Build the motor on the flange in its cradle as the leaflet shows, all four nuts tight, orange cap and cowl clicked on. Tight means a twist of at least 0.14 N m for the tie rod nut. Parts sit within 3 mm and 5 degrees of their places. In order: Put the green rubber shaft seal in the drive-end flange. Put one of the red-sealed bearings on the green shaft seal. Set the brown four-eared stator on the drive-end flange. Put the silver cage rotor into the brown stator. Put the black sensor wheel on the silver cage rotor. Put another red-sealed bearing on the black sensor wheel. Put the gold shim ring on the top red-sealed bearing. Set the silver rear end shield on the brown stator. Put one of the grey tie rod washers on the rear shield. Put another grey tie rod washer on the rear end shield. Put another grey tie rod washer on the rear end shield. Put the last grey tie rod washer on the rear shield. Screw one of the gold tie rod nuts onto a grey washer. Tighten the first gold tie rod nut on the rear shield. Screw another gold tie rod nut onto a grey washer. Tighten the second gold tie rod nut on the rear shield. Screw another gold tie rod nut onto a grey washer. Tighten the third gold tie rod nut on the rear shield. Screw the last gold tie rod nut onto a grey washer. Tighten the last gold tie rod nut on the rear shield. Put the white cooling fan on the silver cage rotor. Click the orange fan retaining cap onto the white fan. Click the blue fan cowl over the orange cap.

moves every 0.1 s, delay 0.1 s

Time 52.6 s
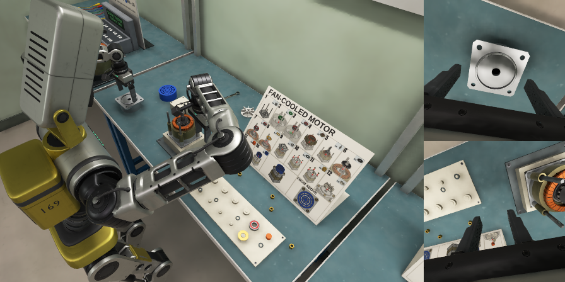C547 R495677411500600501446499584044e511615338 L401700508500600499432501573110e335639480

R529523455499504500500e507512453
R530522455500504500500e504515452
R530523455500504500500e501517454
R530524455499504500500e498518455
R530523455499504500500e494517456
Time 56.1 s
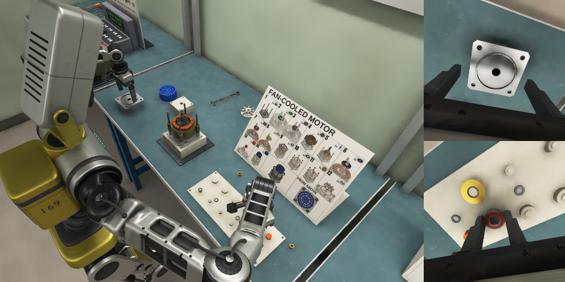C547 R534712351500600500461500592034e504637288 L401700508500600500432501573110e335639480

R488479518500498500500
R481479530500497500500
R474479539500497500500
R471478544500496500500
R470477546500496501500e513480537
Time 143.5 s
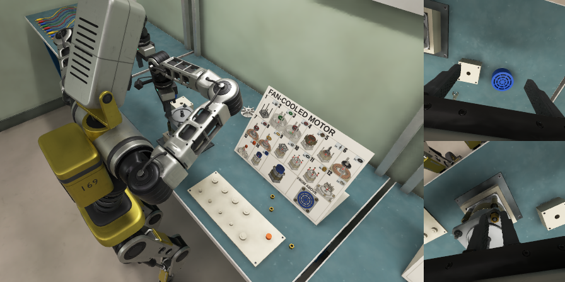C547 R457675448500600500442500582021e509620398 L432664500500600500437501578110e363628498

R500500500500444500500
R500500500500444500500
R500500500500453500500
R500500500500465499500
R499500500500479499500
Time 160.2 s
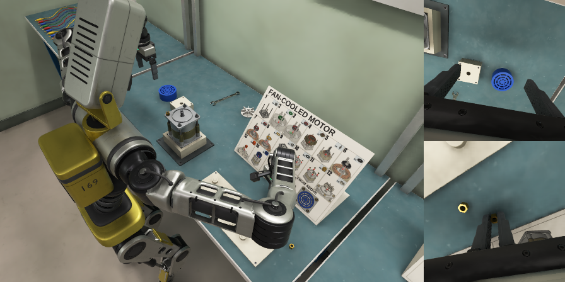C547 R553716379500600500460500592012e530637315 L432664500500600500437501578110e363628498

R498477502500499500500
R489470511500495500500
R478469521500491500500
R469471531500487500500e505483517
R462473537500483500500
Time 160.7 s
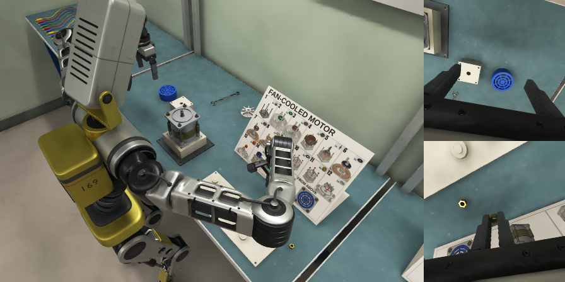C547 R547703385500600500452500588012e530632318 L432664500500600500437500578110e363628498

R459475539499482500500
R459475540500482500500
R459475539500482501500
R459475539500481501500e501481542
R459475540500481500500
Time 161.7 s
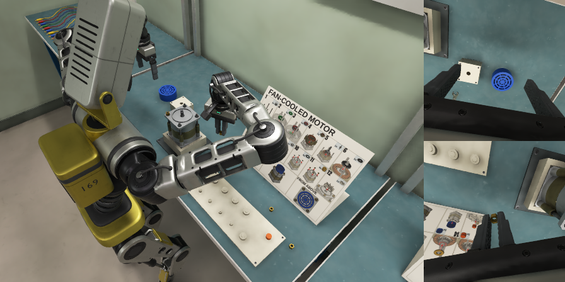C547 R503676428500600499407500538012e528614364 L432664500500600500437500578110e363628498

R463479535501484500500
R469484530500486500500
R476491523500489500500
R483497516501493500500
R491500509501496500500
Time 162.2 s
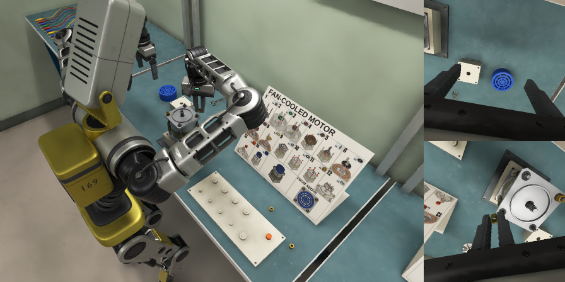C547 R486667444500600500401500513012e519611381 L432664500500600500437500578110e363628498

hold
hold
hold
R501508499
R501515499
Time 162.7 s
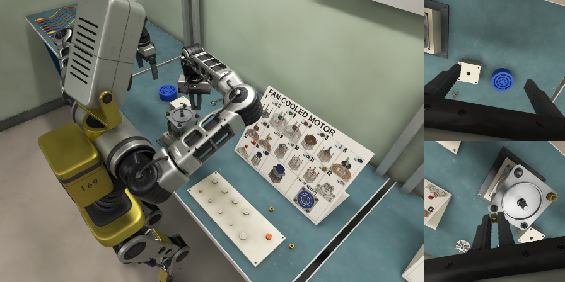C547 R485669445500600500401500510012e519612382 L432664500500600500437501578110e363628498

R501515499
R500511499
R500509500
R500508500
R500505500
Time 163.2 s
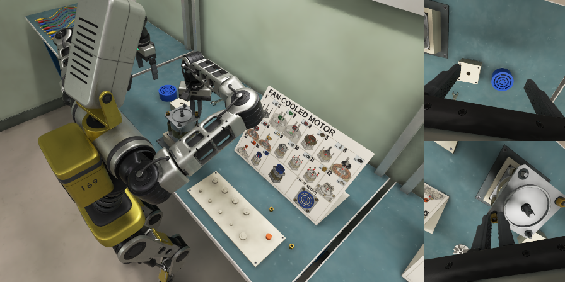C547 R485675445500600500401500510012e520615382 L432664500500600500437501578110e363628498

hold
hold
R501502499500514500500e498495499
R501502499500529500500
R501502500499542500500
R501502500499552500500e494488500
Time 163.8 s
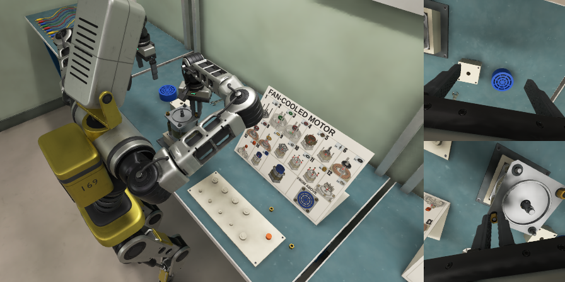C547 R485675445500600501407500537012e519612382 L432664500500600500437501578110e363628498

R501502500500556500500
R501501500500557500500
R501501500500557500500e492486499
R501501500500557500500
R501501500500557500500
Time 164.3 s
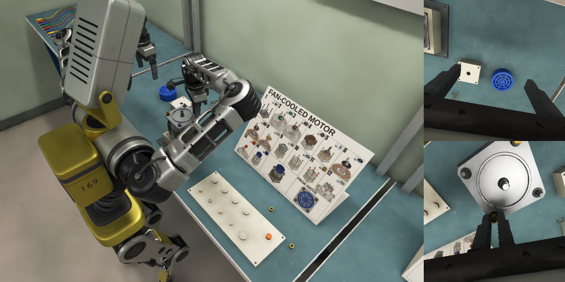C547 R485675445500600500484500599012e515605381 L432664500500600500437501578110e363628498

R501501500500557500500e489485499
R501501500500557500500
R501501500500557500500
R501501500500557500500e486484501
R501501500499557500500
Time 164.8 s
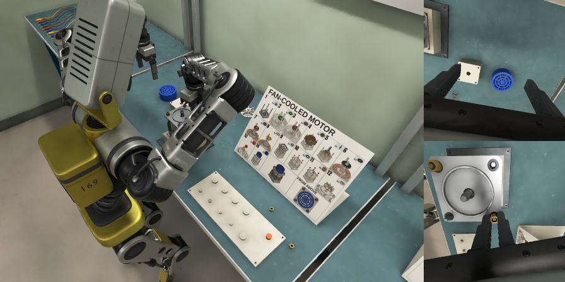C547 R485675445500600501578500563012e509597381 L432664500500600500437501578110e363628498

R501501500499557500500
R501501500500556500500e481484501
R501501500500556499500
R501501500500557499500
R501501500500557500500
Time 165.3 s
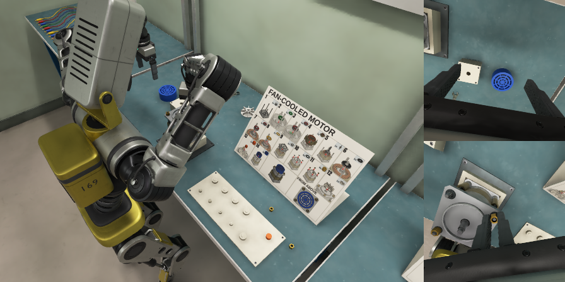C547 R485675445500600500593500464012e500589381 L432664500500600500437501578110e363628498

R501501500500556500500
R501501500499556500500
R501501500499556500500e485493503
R501500500500557499500e493497501
R501500500500557499500e499499500
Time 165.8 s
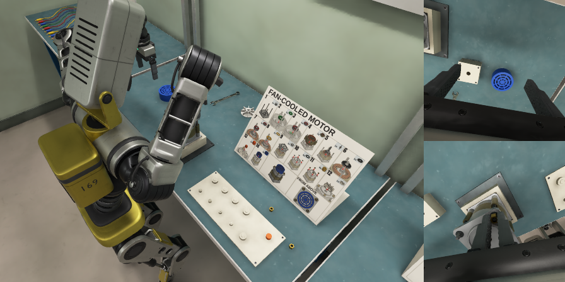C547 R485675445500600500516500401012e492585382 L432664500500600500437501578110e363628498

R501500500500556500500e500500500
R501500500500552500500e500500500
R501500500500533500500
R501500500500513500500
hold
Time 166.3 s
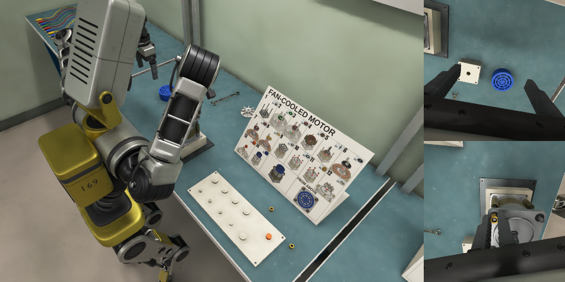C547 R485675445500600500439500421012e491585382 L432664500500600500437501578110e363628498

hold
R501500500500499500514
R501500500500499500509
hold
hold
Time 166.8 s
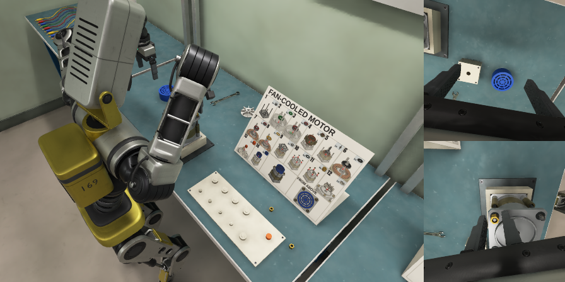C547 R485675445500600500438500422021e492585382 L432664500500600500437501578110e363628498

hold
hold
R500499500500496500500
R499499500500476500500
R499499500500455500500
R501500500500446500500
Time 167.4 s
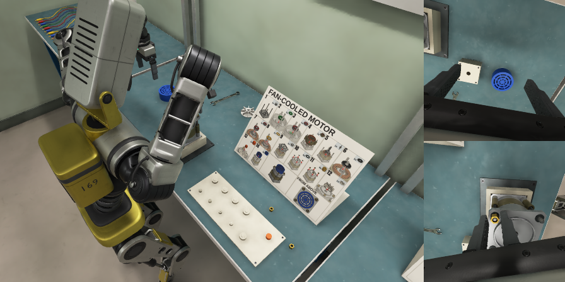C547 R485675445500600500458500409021e496587382 L432664500500600500437501578110e363628498

R501500500500444500500
R500500500500444499500
R499500500500444499500
R500501500500444500500
R500501500500444500500
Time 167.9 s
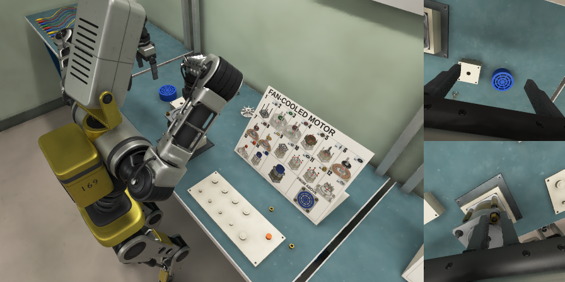C547 R485675445500600500557500418021e507595381 L432664500500600500437501578110e363628498

R500500500500443500500e514514500
R500500499500443500500
R500500500500444500500
R500500500500444500500
R500500500500444500500e509513501
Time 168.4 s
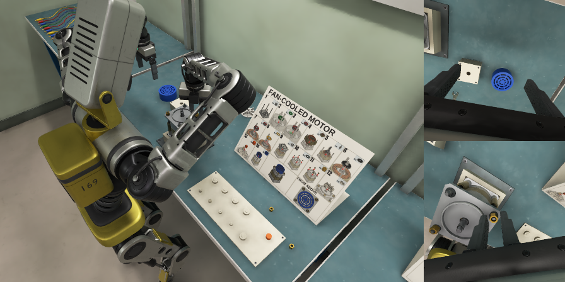C547 R485675445500600500600500508021e514603381 L432664500500600500437501578110e363628498

R500501500500443500500
R500500500500443500500
R500500500500444500500
R500500500500444500500e505511501
R500501500500443500500
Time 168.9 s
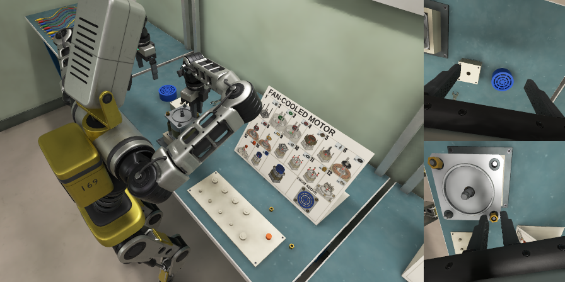C547 R485675445500600500543500590021e518610381 L432664500500600500437501578110e363628498

R500500500500443500500
R500500500500444500500
R500500500500444500500e504509501
R500500500500444500500
R500500500500443499500
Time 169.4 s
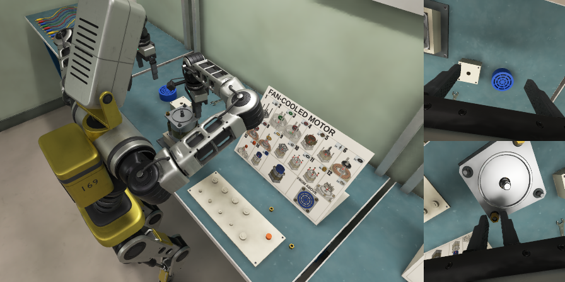C547 R485675445500600500443500582021e521616382 L432664500500600500437501578110e363628498

R500501500500445500500
R500500500500455500500
R500500500500468500500
R499500500500482500500
hold
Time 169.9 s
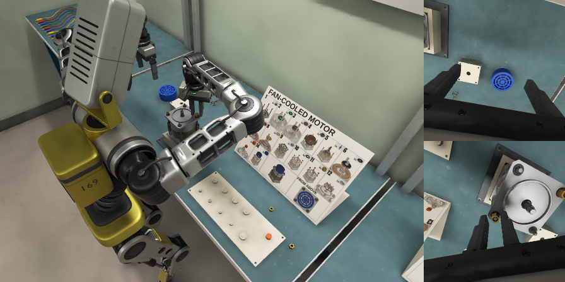C547 R485675445500600500401500516021e522621383 L432664500500600500437501578110e363628498

R500500500
hold
R500500500500500500487
hold
hold
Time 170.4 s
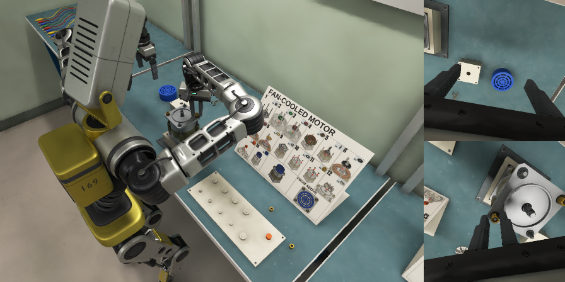C547 R485675445500600500401500514012e522621383 L432664500500600500437501578110e363628498

hold
R501500500500507500495
R501500500500518500500e498493499
R501500500500532500500
R501500500500545499500
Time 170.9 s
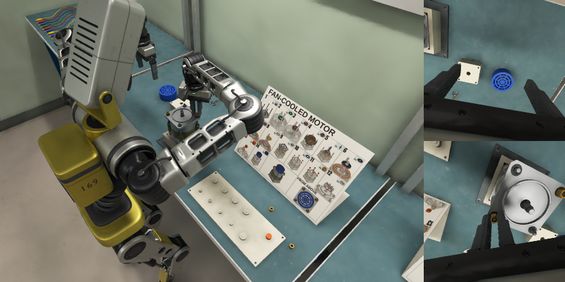C547 R485675445500600500408500538012e522619383 L432664500500600500437501578110e363628498

R501500500500554499500
R501500500500557500500
R501500500500557500500e496487498
R501500500500557500500
R501500500500557500500
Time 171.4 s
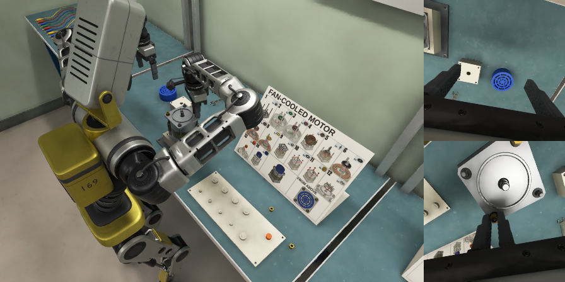C547 R485675445500600500484500599012e520614382 L432664500500600500437501578110e363628498

R501500500500557500500
R501500499500557500500e493485498
R501500499500557500500
R501500499499557500500
R501500499499557500500
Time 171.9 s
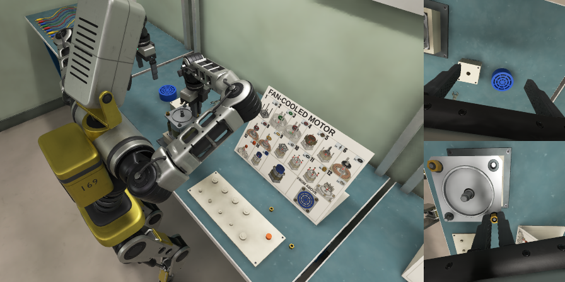C547 R485675445500600500577500563012e517607381 L432664500500600500437501578110e363628498

R501500499500557499500e489484499
R501500499500557499500
R501500499499557500500
R501500499499557500500e487483500
R501500499500557500500
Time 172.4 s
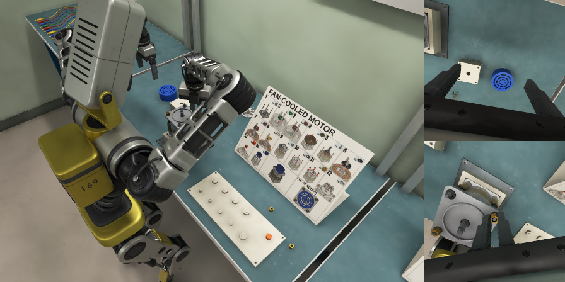C547 R485675445500600500593500464012e511599381 L432664500500600500437501578110e363628498

R501500499500557500500
R501500499499557500500
R500500499499557500500
R500500499499557499500e478483502
R500500499499556500500
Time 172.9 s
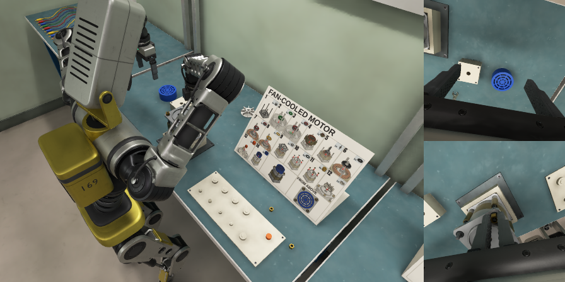C547 R485675445500600500515500401012e503591381 L432664500500600500437500578110e363628498

R500500500499556500500
R500500500500556500500
R501500500500544500500
R501500500500522500500
hold
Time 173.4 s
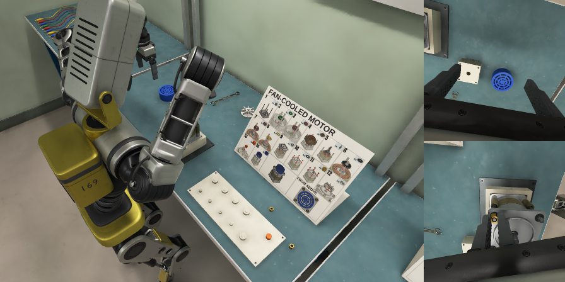C547 R485675445500600500438500421012e494586382 L432664500500600500437501578110e363628498

hold
R501500500500500499514
R501500500500500499509
R500500500
hold
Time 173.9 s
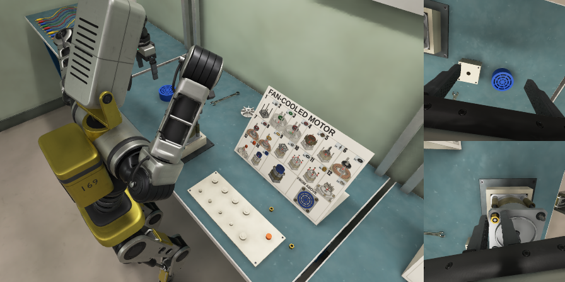C547 R485675445500600500438500422021e493585382 L432664500500600500437501578110e363628498

R499500500500496500500
R500500500500476500500
R500500500500455500500
R500500500500446500500
R500500500500444500500
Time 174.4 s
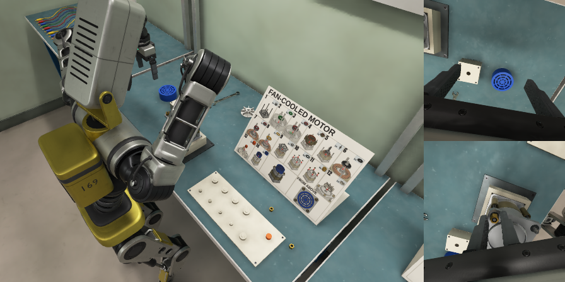C547 R485675445500600500488500401021e500589381 L432664500500600500437501578110e363628498

R500500500500444500500e518513499
R500500500500444500500
R500500500500443500500
R501500500500443500500
R500500500500444500500
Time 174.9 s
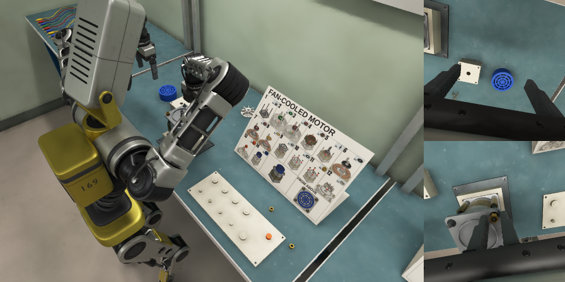C547 R485675445500600500580500440021e510597381 L432664500500600500437501578110e363628498

R500500500500444499500
R500501500500444500500e510513501
R500501500500444500500
R500500500500443500500
R499500500500443500500
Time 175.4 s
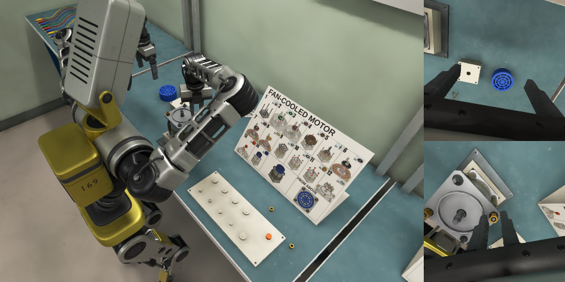C547 R485675445500600500592500539021e515605381 L432664500500600500437501578110e363628498

R500500500500444500500
R500500500500444500500e506512501
R500500500500443500500
R500500500500443500500
R500500500500444500500e505511501
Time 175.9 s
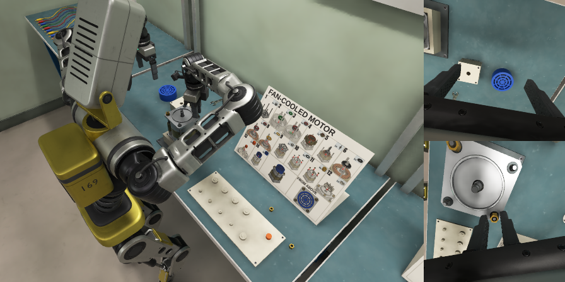C547 R485675445500600500512500599021e519613382 L432664500500600500437501578110e363628498

R500500500500444500500
R500500500500443500500
R500501500500443500500
R500500500500444500500e502508502
R500500500500446500500
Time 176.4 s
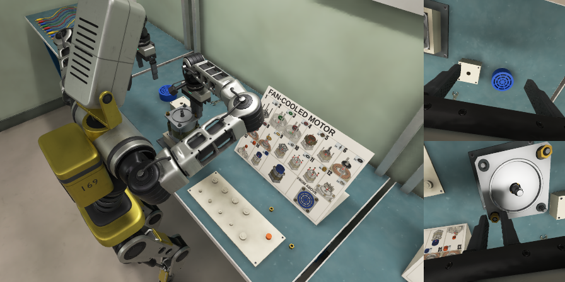C547 R485675445500600500420500560021e521618382 L432664500500600500437501578110e363628498

R500500500500455500500
R500501500500467500500
R500500500500482499500
hold
hold
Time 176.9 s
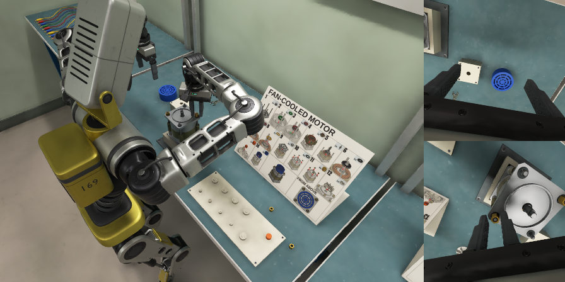C547 R485675445500600500401500514021e522621383 L432664500500600500437501578110e363628498

hold
R500500500500500500487
hold
hold
hold
R501500500500507500495
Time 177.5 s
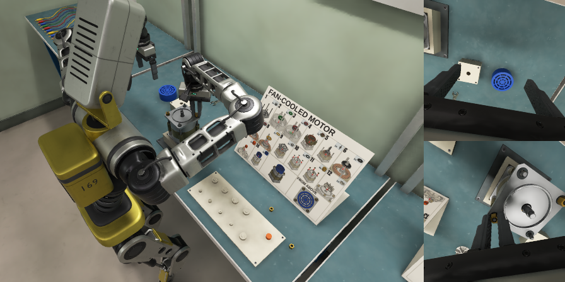C547 R485675445500600500401500514012e522621383 L432664500500600500437501578110e363628498

R501500500500518500500
R501500500500532500500
R501500500500545500500e497490499
R501500500500554500500
R501500500500557500500
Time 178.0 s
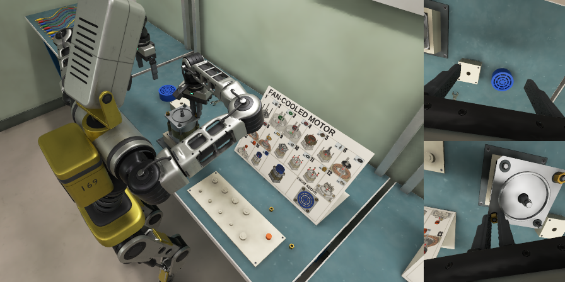C547 R485675445500600500422500562012e521618383 L432664500500600500437501578110e363628498

R501500500500557500500e496488498
R501500500500557500500
R501500500500557500500
R501500500500557500500
R501500499500557500500e494486498
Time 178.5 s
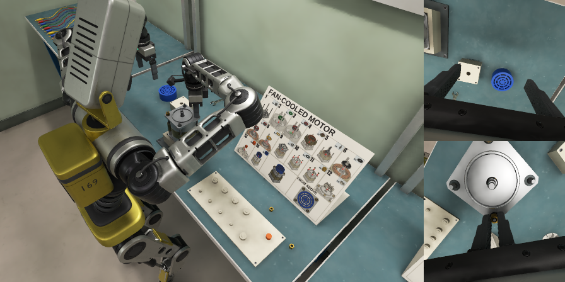C547 R485675445500600500515500599012e519612382 L432664500500600500437501578110e363628498

R501500499500558500500
R501500499500558499500
R501500499499557499500e491485499
R501500499499557500500
R501500499500557500500
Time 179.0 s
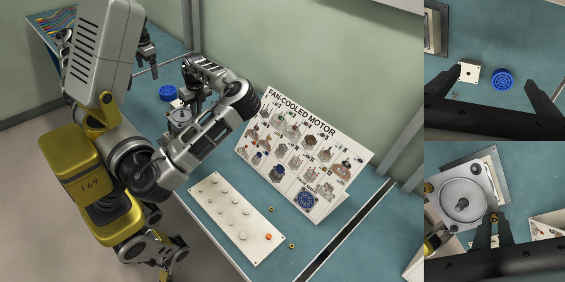C547 R485675445500600500593500536012e515605381 L432664500500600500437501578110e363628498

R501500499500557500500e488483499
R501500499499557500500
R501500499499557500500
R501500499500557500500
R500500499500557499500
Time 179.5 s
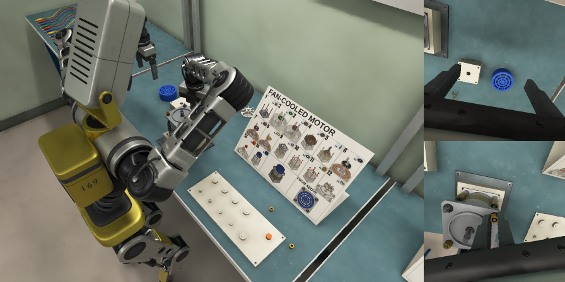C547 R485675445499600500578501437012e509597381 L432664500500600500437501578110e363628498

R500500499499557500500
R500500499499557500500e480483502
R500500499499557500500
R500500500500556500500
R500500500500556500500
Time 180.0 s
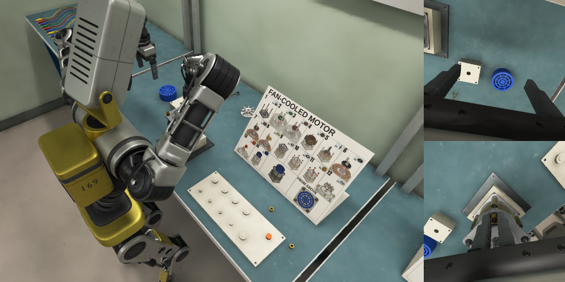C547 R485675445500600500484500401012e499589381 L432664500500600500437501578110e363628498

R500500500500544500500
R500500500499522500500
hold
R500500500500500500500
hold
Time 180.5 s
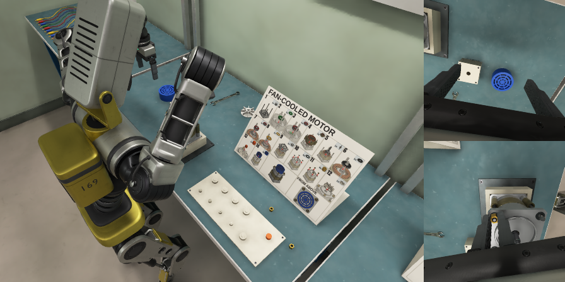C547 R485675445500600500438500421012e494586382 L432664500500600500437501578110e363628498

hold
R500500500500500500515
R500500500500500500509
hold
hold
R500500500500487500500
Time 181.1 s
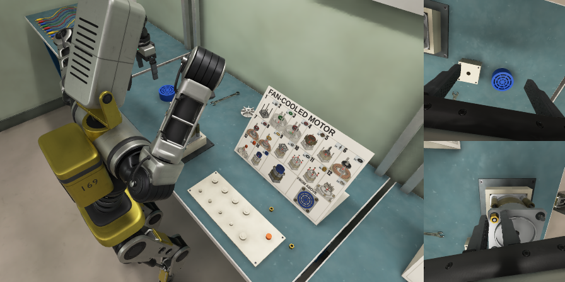C547 R485675445500600500438500421021e495586382 L432664500500600500437501578110e363628498

R500500500500465500500
R501500500500450500500
R501500500500445500500
R500500500500444500500
R500500500500443500500e516513499
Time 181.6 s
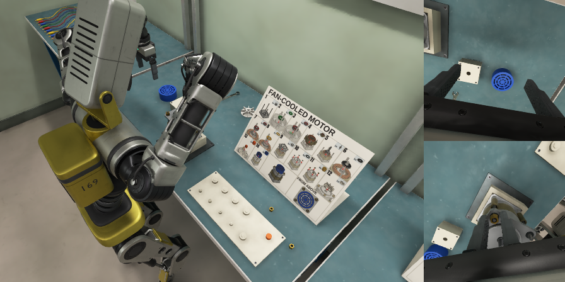C547 R485675445500600500508500400021e504593381 L432664500500600500437501578110e363628498

R500500500501443500500
R500500500501444500500
R500501500500444500500
R500500500500444500500
R500500500500443500500
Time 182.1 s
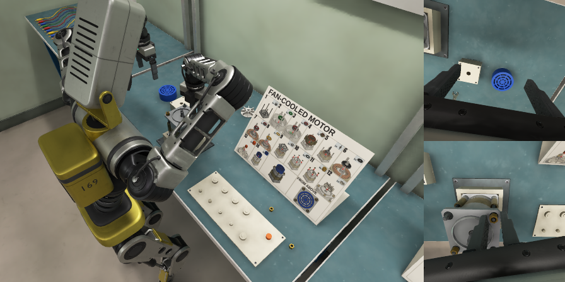C547 R485676445500600500590500457021e512601381 L432664500500600500437501578110e363628498

R500500500500443499500e509512500
R500500500500444500500
R499500500500444500500
R500501500500444500500
R500500500500443500500e506512501
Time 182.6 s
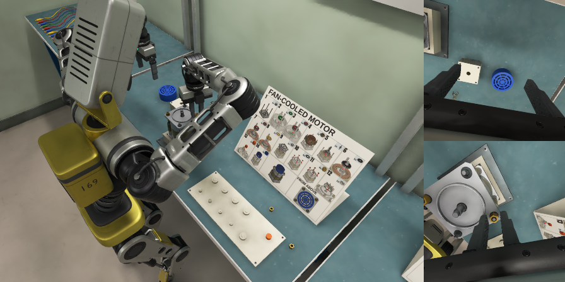C547 R485675445500600500582500557021e517609382 L432664500500600500437501578110e363628498

R500500500500443500500
R500500500500444500500
R500500500500444500500
R500500500500443500500e504510501
R500500500500443500500
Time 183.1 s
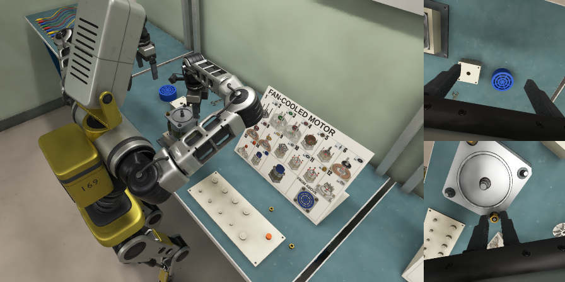C547 R485675445500600500492500600021e520615382 L432664500500600500437501578110e363628498

R500500500500444500500
R500500500500444500500
R500501500500443500500e503508501
R500501500500449500500
R500500500500461499500
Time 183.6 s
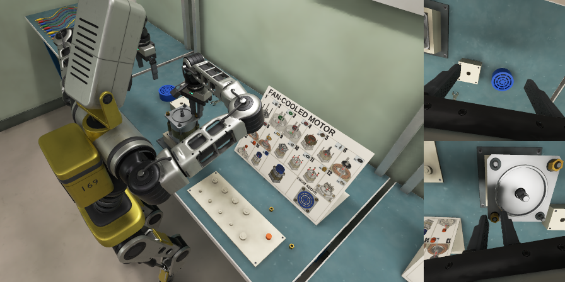C547 R485675445500600500410500543021e522620383 L432663500500600500437501578110e363628498

R500500500500475499500
R500500500500489500500
hold
R500500500
R500500500500501500487
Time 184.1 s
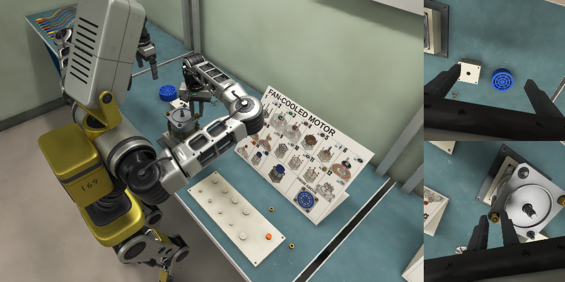C547 R485675445500600500401500514021e522621383 L432664500500600500437501578110e363628498

hold
hold
hold
R501500500500502500495
R501500500500511500500
R501500500500524500500
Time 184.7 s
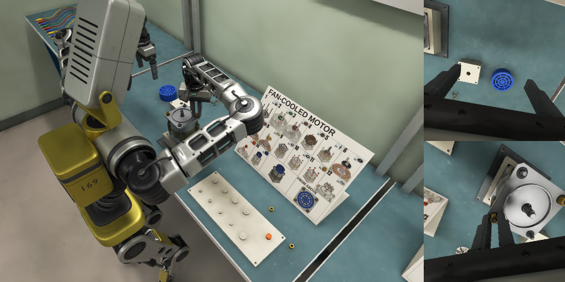C547 R485675445500600500401500517012e522621383 L432664500500600500437501578110e363628498

R501500500500539500500
R501500500500551500500e497489498
R501500500500556500500
R501500500500557500500
R501500500500557500500
